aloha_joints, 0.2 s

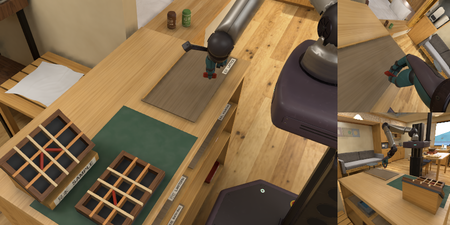R joints 56 77 41 120 48 -71 -30, 406 -175 68, 0 0 -100, 34 -94 0, 4, tips 15 37 125, 24 56 126, 6 56 126, -10 41 59, -21 40 54. Torso joints 825. Base. Camera 120 689 810, 32 -61 -73, -88 -47 0
[0.974, 1.340, 0.717, 2.089, 0.845, -1.245, -0.516, 0.04, 0.015, 0.037, 0.125, 0.024, 0.056, 0.126, 0.006, 0.056, 0.126, -0.010, 0.041, 0.059, -0.021, 0.040, 0.054, 0.825, 0.000, 0.000, 0.000]

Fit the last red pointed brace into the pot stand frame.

[0.836, 1.402, 0.766, 2.116, 0.878, -1.364, -0.446, 0.00, 0.015, 0.044, 0.122, 0.023, 0.053, 0.125, 0.006, 0.053, 0.125, -0.010, 0.041, 0.059, -0.021, 0.040, 0.054, 0.827, 0.000, 0.000, 0.000]
